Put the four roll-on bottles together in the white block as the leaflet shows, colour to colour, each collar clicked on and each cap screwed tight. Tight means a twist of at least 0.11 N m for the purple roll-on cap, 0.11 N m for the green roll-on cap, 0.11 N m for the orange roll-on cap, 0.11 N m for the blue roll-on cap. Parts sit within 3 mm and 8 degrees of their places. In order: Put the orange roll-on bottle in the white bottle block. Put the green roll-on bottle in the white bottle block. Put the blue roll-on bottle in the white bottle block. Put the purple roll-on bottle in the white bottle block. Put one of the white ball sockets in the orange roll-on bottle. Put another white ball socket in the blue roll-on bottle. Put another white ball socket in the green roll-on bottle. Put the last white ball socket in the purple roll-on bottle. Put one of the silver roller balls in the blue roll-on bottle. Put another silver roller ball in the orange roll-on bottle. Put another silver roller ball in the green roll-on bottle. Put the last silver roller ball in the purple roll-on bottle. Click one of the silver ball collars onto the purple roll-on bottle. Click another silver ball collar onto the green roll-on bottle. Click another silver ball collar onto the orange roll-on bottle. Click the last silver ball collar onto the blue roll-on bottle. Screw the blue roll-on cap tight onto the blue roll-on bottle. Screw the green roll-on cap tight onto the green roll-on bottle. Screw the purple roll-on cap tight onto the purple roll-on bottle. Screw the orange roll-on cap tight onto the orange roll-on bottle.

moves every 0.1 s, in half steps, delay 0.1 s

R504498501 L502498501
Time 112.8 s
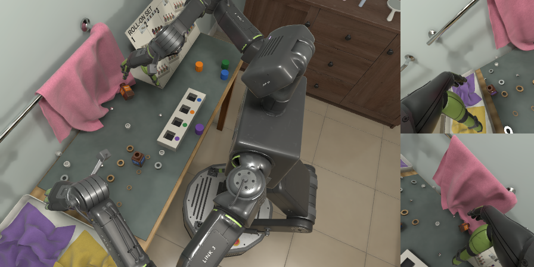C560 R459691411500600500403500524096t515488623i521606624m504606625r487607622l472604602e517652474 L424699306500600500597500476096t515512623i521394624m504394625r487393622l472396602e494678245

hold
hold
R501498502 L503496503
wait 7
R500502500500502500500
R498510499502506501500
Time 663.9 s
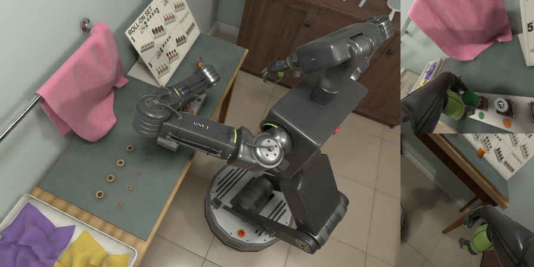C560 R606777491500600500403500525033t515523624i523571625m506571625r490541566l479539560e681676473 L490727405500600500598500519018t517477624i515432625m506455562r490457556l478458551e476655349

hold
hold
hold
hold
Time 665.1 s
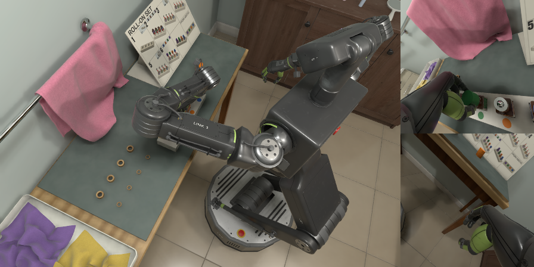C560 R606777491500600500403500525033t515523624i523571625m506571625r490541566l479539560e681676473 L490729405500600500598500519018t516477624i515432625m506455562r490457556l478458551e476656350

L502510499
L501510498
L501510498
L501512498
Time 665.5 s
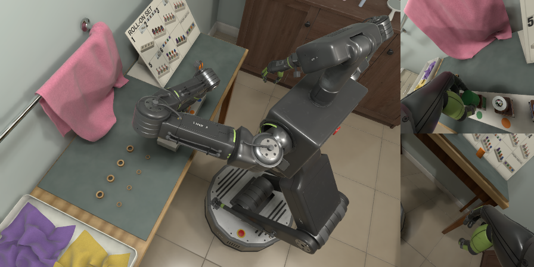C560 R606777491500600500403500525033t515523624i523571625m506571625r490541566l479539560e681676473 L490732405500600500598500519018t516477624i515432625m506455562r490457556l478458551e476657350

L501508498
hold
L501498498
hold
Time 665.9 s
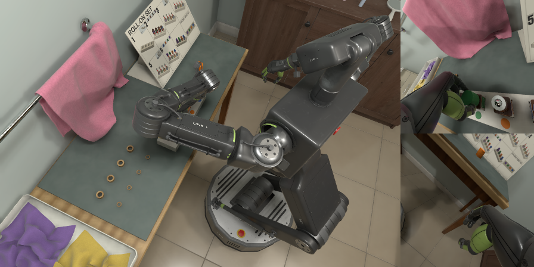C560 R606777491500600500403500525033t515523624i523571625m506571625r490541566l479539560e681676473 L490733405499600500598500519018t516476624i515432625m506455562r490457556l478458551e476658351

hold
Lt500486497
hold
hold
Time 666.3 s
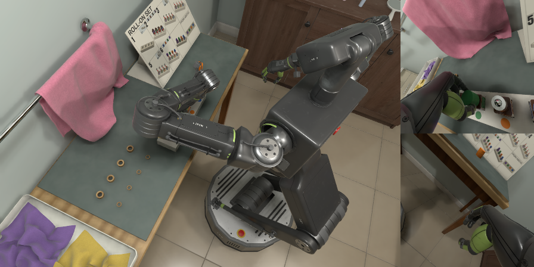C560 R606777491500600500403500525033t515523624i523571625m506571625r490541566l479539560e681676473 L490733405500600500598500519018t516476624i515432625m506455562r490457556l478458551e476658351

L501500496500506500500
L501500498500520500500
L501500498500532500500
L501500496501538498500
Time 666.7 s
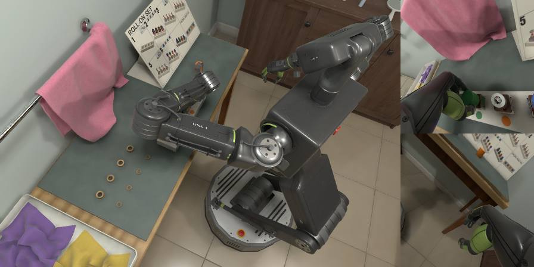C560 R606777491500600500403500525033t515523624i523571625m506571625r490541566l479539560e681676473 L490733405500600500600500509018t515476624i515432625m506455562r490457556l478458551e476658350

L501500498501538498500
L499500498500538500500
L499500498500538500500
L501500498500538500500
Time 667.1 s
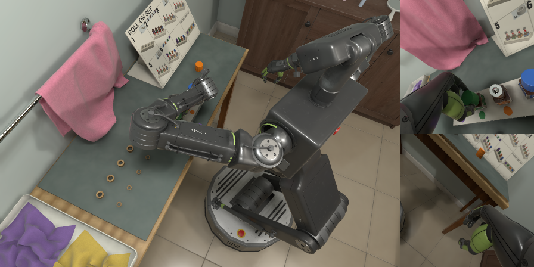C560 R606777491500600500403500525033t515523624i523571625m506571625r490541566l479539560e681676473 L490733405500600500598500481018t515476624i515432625m506455562r490457556l478458551e475658342

L501500498500538500500
L501500498502538501500
L499500498502538501500
L499500498501538498500
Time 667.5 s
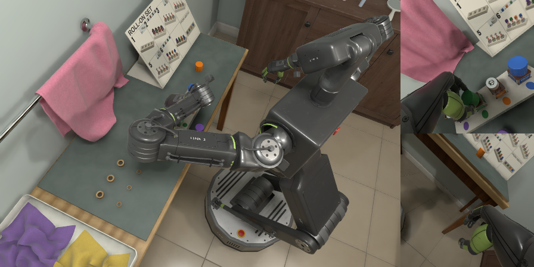C560 R606777491500600500403500525033t515523624i523571625m506571625r490541566l479539560e681676473 L490733405500600500589500454018t515476624i515432625m506455562r490457556l478458551e474658333

L501500498501538498500
L501500498500538500500
L501500498500538500500
L501500498500538500500
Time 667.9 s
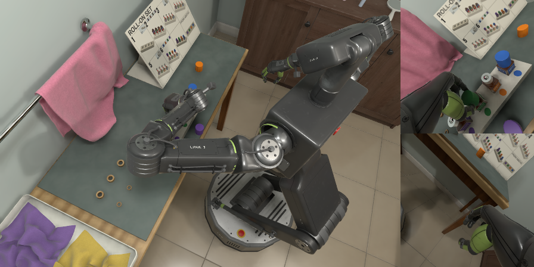C560 R606777491500600500403500525033t515523624i523571625m506571625r490541566l479539560e681676473 L490733405500600499572500430018t515476624i515432625m506455562r490457556l478458551e475659324

L501500498502538501500
L501500498502538499500
L499500498501538498500
L499502498500538500500
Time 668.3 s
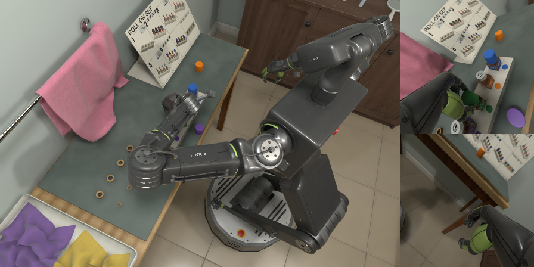C560 R606777491500600500403500525033t515523624i523571625m506571625r490541566l479539560e681676473 L490733405500600500549500413018t515476624i515432625m506455562r490457556l478458551e476661316

L500500500500538500500
L501500498500538500500
L499500498500538500500
L499500498500538500500
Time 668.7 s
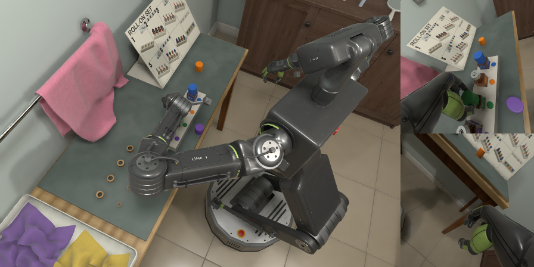C560 R606777491500600500403500525033t515523624i523571625m506571625r490541566l479539560e681676473 L490733405500600500522500402018t515476624i515432625m506455562r490457556l478458551e477661312

L500502500500538500500
L500500500500538500500
L501500498500538500500
L501500498500538500500
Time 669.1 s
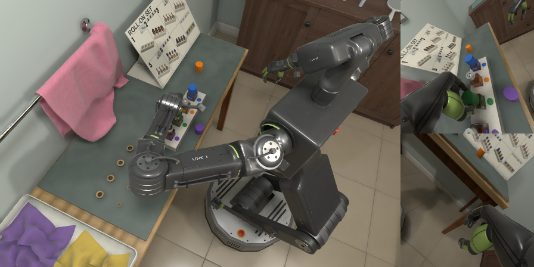C560 R606777491500600500403500525033t515523624i523571625m506571625r490541566l479539560e681676473 L490733406500600500494500400018t515476624i515432625m506455562r490457556l478458551e478659311

L501500498500538500500
L501502498500540500500
L501502498500540500500
L501500498500538500500
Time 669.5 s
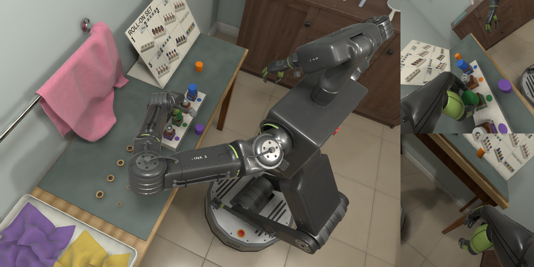C560 R606777491500600500403500525033t515523624i523571625m506571625r490541566l479539560e681676473 L490733406500600500466500406018t515476624i515432625m506455562r490457556l478458551e477661312

L501500498500538500500
L501502498500540500500
L501500498500538500500
L501500498500538500500
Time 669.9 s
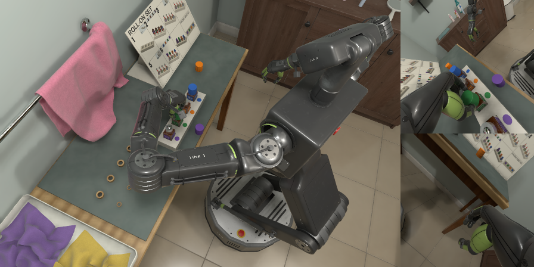C560 R606777491500600500403500525033t515523624i523571625m506571625r490541566l479539560e681676473 L490733406500600500441500420018t515476624i515432625m506455562r490457556l478458551e476664315

L501502498500538500500
L501502498500538500500
L501500498500538500500
L501500498500540500500
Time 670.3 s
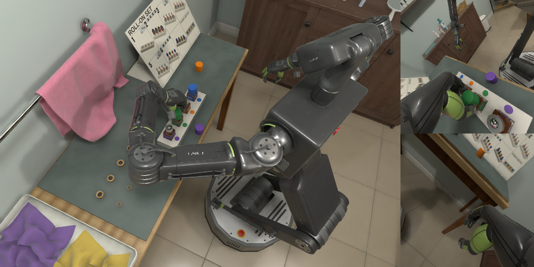C560 R606777491500600500403500525033t515523624i523571625m506571625r490541566l479539560e681676473 L490733406500600500421500439018t515476624i515432625m506455562r490457556l478458551e474667321

L501500498500538500500
L501500498500538500500
L501502498500538500500
L501500498499538502500
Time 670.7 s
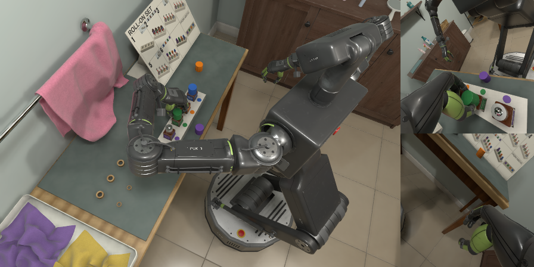C560 R606777491500600500403500525033t515523624i523571625m506571625r490541566l479539560e681676473 L490733406500600501406501465018t515476624i515432625m506455562r490457556l478458551e473668327

L501500498499538502500
L501500498498538499500
L501500498498538499500
L501500498500538500500
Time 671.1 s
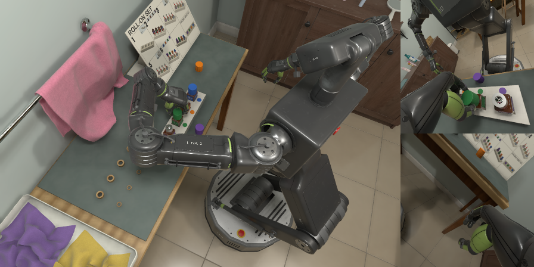C560 R606777491500600500403500525033t515523624i523571625m506571625r490541566l479539560e681676473 L490733406500600500400500493018t515476624i515432625m506455562r490457556l478458551e473670335

L501500498500538500500
L501500498500538500500
L501500498499538502500
L501500498499538502500
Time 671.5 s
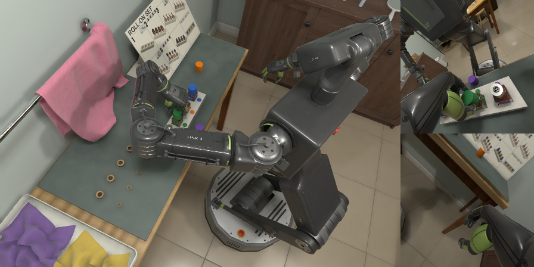C560 R606777491500600500403500525033t515523624i523571625m506571625r490541566l479539560e681676473 L490733406501600500402500521018t516476624i515432625m506455562r490457556l478458551e473671342

L501500498500538500500
L501500498500536500500
L501500498500536500500
L501500498500538500500
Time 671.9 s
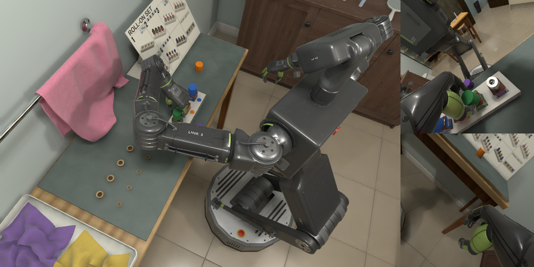C560 R606777491500600500403500525033t515523624i523571625m506571625r490541566l479539560e681676473 L490733406500600500412500548018t516476624i515432625m506455562r490457556l478458551e474671348

L501500498500538500500
L501500498500538500500
L501500496500538500500
L501500496500538500500
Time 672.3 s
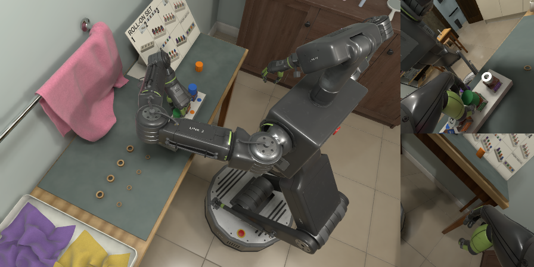C560 R606777491500600500403500525033t515523624i523571625m506571625r490541566l479539560e681676473 L490733406501600500429500571018t516476624i515432625m506455562r490457556l478458551e475671354

L501500498500538500500
L501500498502538501500
L499500498501532502500
L501500498499518502500t499486497i502513497
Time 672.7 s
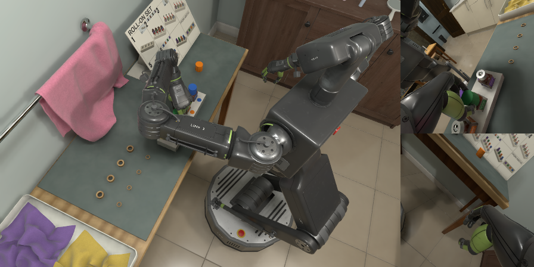C560 R606777491500600500403500525033t515523624i523571625m506571625r490541566l479539560e681676473 L490733406500600500452500588018t516476624i515432625m506455562r490457556l478458551e476671357

L501500498
hold
hold
L499500496t499492498i501508498e500492500
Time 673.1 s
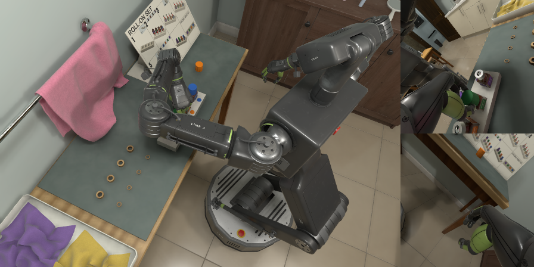C560 R606777491500600500403500525033t515523624i523571625m506571625r490541566l479539560e681676473 L490733406500600500456500590018t515476624i515431625m506455562r490457556l478458551e476671358

Lt500499500i500501500
L499500496t500502500i500498500
L499500496500494500500t500504500i500496500e501490498
L499500498500462500500t500508500i500492500m500501502r500501501l500501501e497488487
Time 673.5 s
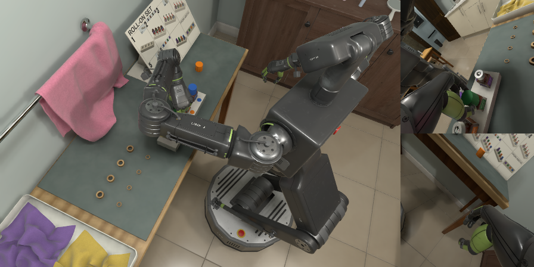C560 R606777491500600500403500525033t515523624i523571625m506571625r490541566l479539560e681676473 L490734405500600500456500590021t515478624i515430625m506455562r490457556l478458551e476670358

L501498498502428501500t500511500i500489500m500501506r500503503
L501496496502414501500t500508500i500492500r500502506l501502505e487502453
L499498496501412498500m500500506r500501504l500501503
L499498498502410499500m500500506r500500503l501502506
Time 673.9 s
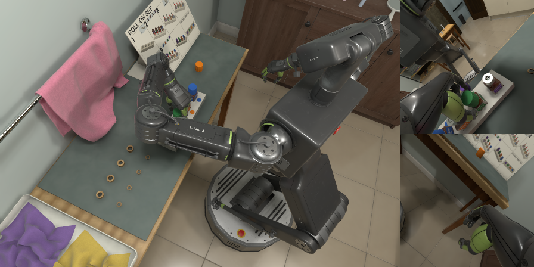C560 R606777491500600500403500525033t515523624i523571625m506571625r490541566l479539560e681676473 L490734405499600500417500556035t515488624i515419625m506456568r490460560l478460554e475669352

L501498498502410501500r500500502
L501498498500412500500m500500504l501501504
L501498498502412501500r500500502
L501498498502412501500r500500502e502494420
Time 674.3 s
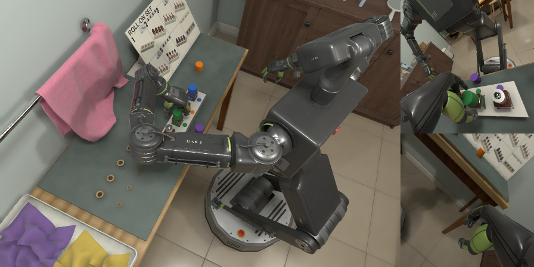C560 R606777491500600500403500525033t515523624i523571625m506571625r490541566l479539560e681676473 L490734405499600499400499492036t515488624i515419625m506456574r490460563l479461558e473671337

L499498498502412501500r500500502l500500501
L501498498502412501500r500500502
L501498496502412501500e514488431
L501496496502416501500
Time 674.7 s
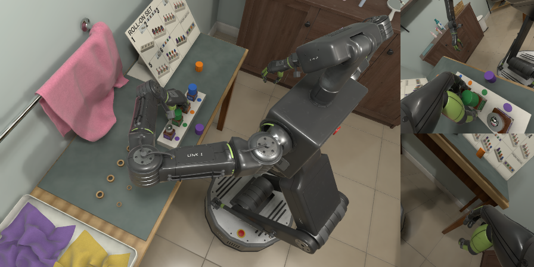C560 R606777491500600500403500525033t515523624i523571625m506571625r490541566l479539560e681676473 L490734405499600499426499432036t515488624i515419625m506456574r490460565l479461560e474670321

L501498498502420501500
L502500499500426500500
L502500501501432498500
L500500500500432500500
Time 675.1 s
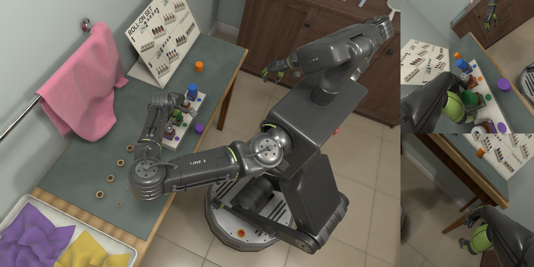C560 R606777491500600500403500525033t515523624i523571625m506571625r490541566l479539560e681676473 L490734405499600499476499403036t515488624i515419625m506456574r490460566l479461560e477667311

L500498500500432500500
L500498500502432501500
L498498499502428501500
L498496499499418502500
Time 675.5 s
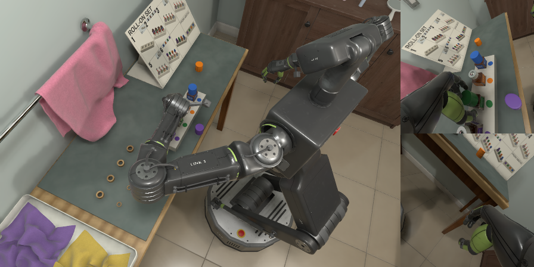C560 R606777491500600500403500525033t515523624i523571625m506571625r490541566l479539560e681676473 L490734405500600499526499403036t515488624i515419625m506456574r490460566l479461560e477667310

L498496499499412502500
L498498501502410501500
L500500500502410501500
L500500500499410502500e490502603
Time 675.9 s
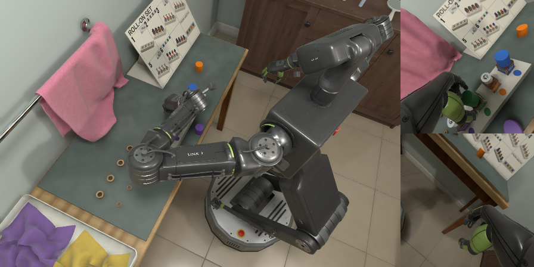C560 R606777491500600500403500525033t515523624i523571625m506571625r490541566l479539560e681676473 L490733405500600500579500439036t515488624i515419625m506456574r490460566l479461560e474669321

L500498500498410501500
L501498498498410499500e503498598
L501500496498428499500e509484577
L499500498498462499500
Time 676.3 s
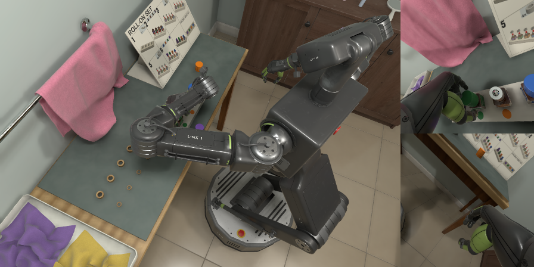C560 R606777491500600500403500525033t515523624i523571625m506571625r490541566l479539560e681676473 L490733406500600500600500499036t515488624i515419625m506456574r490460566l479461560e473669342

L501498496498488499500
hold
hold
L499500498t500495500i500505500
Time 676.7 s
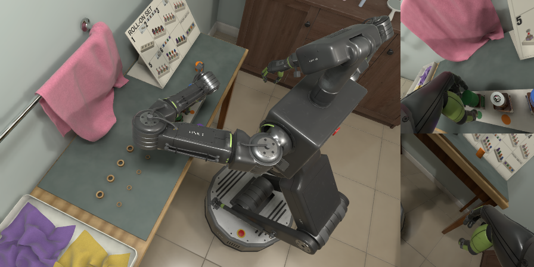C560 R606777491500600500403500525033t515523624i523571625m506571625r490541566l479539560e681676473 L490733405500600499600500509036t515488624i515419625m506456574r490460566l479461560e474668347

hold
Lt500495500i500505500
Lt500496500i500504500
Lt500496500i500504500
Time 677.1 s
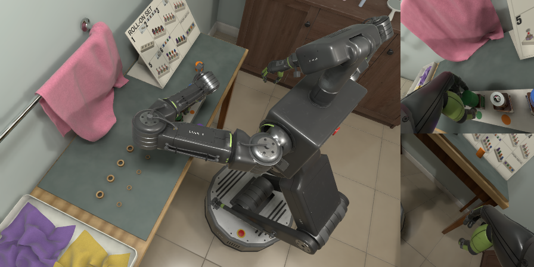C560 R606777491500600500403500525033t515523624i523571625m506571625r490541566l479539560e681676473 L490733406500600499600500509029t515483624i515424625m506456574r490460566l479461560e474668347

Li500504500
Lt500496500i500504500
Lt500496500i500504500
Lt500496500i500504500
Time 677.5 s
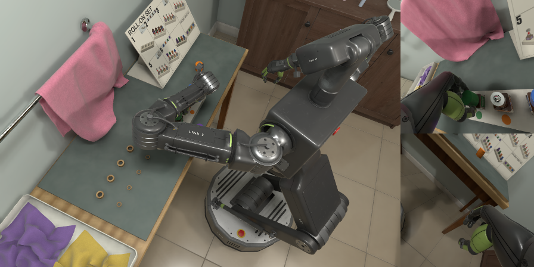C560 R606777491500600500403500525033t515523624i523571625m506571625r490541566l479539560e681676473 L490733405500600499600500509022t515479624i515428625m506456574r490460566l479461560e474668347

Lt500496500i500504500
Lt500496500i500499500
Lt500496499i500505499m500500499
Lt500491498i501511498m500500497r500500498l500500498
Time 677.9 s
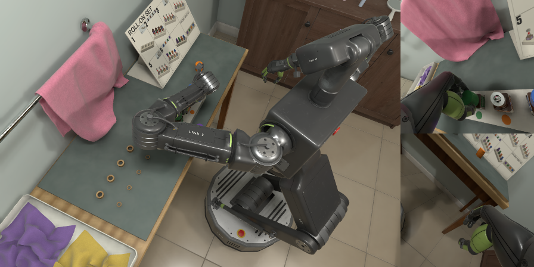C560 R606777491500600500403500525033t515523624i523571625m506571625r490541566l479539560e681676473 L490733406500600499600500509019t515476625i515429626m506456574r490460566l479461560e474668347

Lt501487497i502516496r500500497l501500497
Lm500500497
Lt501486497i502515496m500500497r500500497l501499497
L501500498500502500500m500500497r500500497
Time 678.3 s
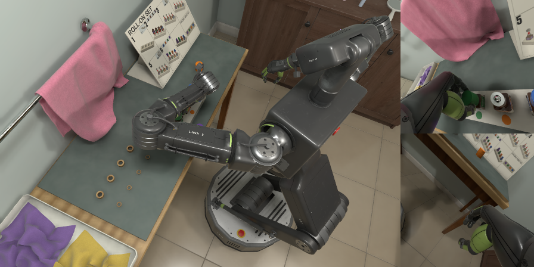C560 R606777491500600500403500525033t515523624i523571625m506571625r490541566l479539560e681676473 L490733405500600499600500509018t516476624i515431625m506456571r490460563l479461557e474668347

L501500498500516500500m500500497l500500498
L501500496501532498500m500500497r500500497l500500498
L499500496501538498500
L499500496502538501500m500500497r500499497l500500498
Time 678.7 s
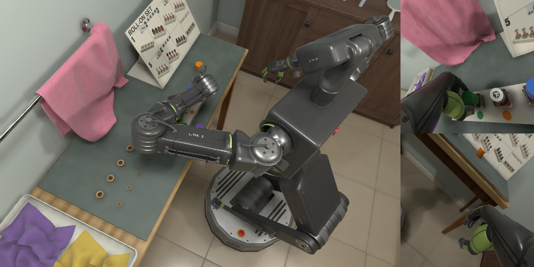C560 R606777491500600500403500525033t515523624i523571625m506571625r490541566l479539560e681676473 L490733406500600499600500494017t516476624i515431625m506456567r491460560l479461554e473667344

L501500498502538501500
L501500498500538500500m500500497l500499498
L501500498500538500500m500499498r499499499
L501500498500540500500
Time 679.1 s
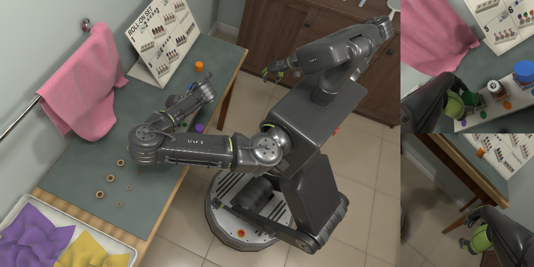C560 R606777491500600500403500525033t515523624i523571625m506571625r490541566l479539560e681676473 L490733406500600499594500466017t516476624i515431625m506456564r491459557l479460552e473667335

L501500498500538500500
L501500498502538499500r500499499l500499499
L501500498502538499500
L499500496500538500500
